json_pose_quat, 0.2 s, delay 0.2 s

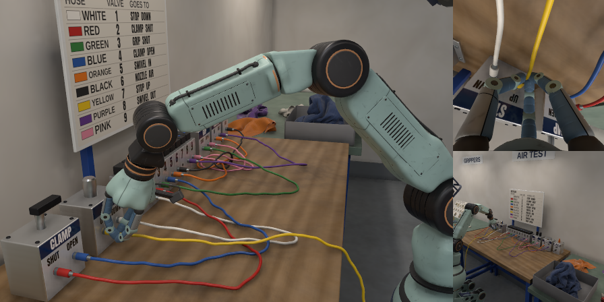R 608 237 51, 40 -1 -91, 1 100 0, 0, tips 0 -14 147, 8 2 149, 0 2 146. Base. Camera 175 887 461, 28 -91 -30, -96 -29 -1
{"arm": {"position": [0.608, 0.237, 0.051], "rotation": [0.206, 0.002, 0.979, -0.003], "gripper": 0.000, "thumb": [0.000, -0.014, 0.147], "index": [0.008, 0.002, 0.149], "middle": [0.000, 0.002, 0.146]}, "base": [0.000, 0.000, 0.000]}

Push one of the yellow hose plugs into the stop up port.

{"arm": {"position": [0.611, 0.235, 0.049], "rotation": [0.216, 0.001, 0.976, -0.001], "gripper": 0.050, "thumb": [0.000, 0.019, 0.125], "index": [-0.035, -0.021, 0.106], "middle": [0.035, -0.020, 0.108]}, "base": [0.001, 0.000, -0.001]}
